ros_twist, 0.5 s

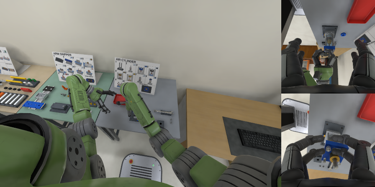R 430 123 151, 0 0 -100, 97 26 0, 15, tips 18 -16 131, 18 15 130, -18 16 130, -18 -15 130. L 449 281 202, 0 -65 -76, 100 0 0, 126, tips 18 74 147, 18 -74 147, -18 -74 147, -18 74 147. Base. Camera 106 13 835, 58 8 -81, 14 -99 0

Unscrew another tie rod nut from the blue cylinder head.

right_twist: {linear: {x: 0.001, y: 0.000, z: 0.000}, angular: {x: 0.00, y: -0.01, z: -0.01}}
right_gripper: {position: 0.005}
right_thumb: {thumb_x: 0.000, thumb_y: 0.010, thumb_z: 0.000}
right_index: {index_x: 0.000, index_y: -0.010, index_z: 0.000}
right_middle: {middle_x: 0.000, middle_y: -0.009, middle_z: 0.000}
right_ring: {ring_x: 0.000, ring_y: 0.011, ring_z: 0.000}
left_twist: {linear: {x: 0.000, y: 0.000, z: 0.000}, angular: {x: 0.00, y: 0.00, z: 0.00}}
left_gripper: {position: 0.126}
left_thumb: {thumb_x: 0.000, thumb_y: 0.000, thumb_z: 0.000}
left_index: {index_x: 0.000, index_y: 0.000, index_z: 0.000}
left_middle: {middle_x: 0.000, middle_y: 0.000, middle_z: 0.000}
left_ring: {ring_x: 0.000, ring_y: 0.000, ring_z: 0.000}
cmd_vel: {linear: {x: 0.000, y: 0.000}, angular: {z: 0.000}}
